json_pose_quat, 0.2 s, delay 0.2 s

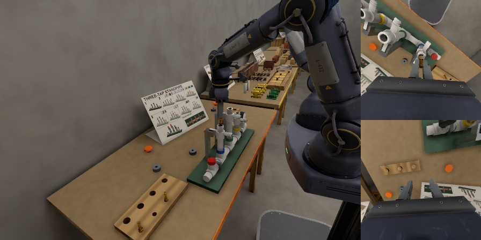R 522 -361 242, -1 0 -100, 23 97 0, 44. L 444 71 278, 0 0 -100, -34 94 0, 9. Base. Camera 281 785 628, 39 -80 -45, -91 -40 -9
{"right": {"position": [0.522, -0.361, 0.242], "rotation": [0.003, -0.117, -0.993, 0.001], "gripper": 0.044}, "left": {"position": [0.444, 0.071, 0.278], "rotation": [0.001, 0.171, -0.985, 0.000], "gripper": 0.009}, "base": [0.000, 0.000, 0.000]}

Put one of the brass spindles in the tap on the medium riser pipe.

{"left": {"position": [0.444, 0.071, 0.269], "gripper": 0.000}}
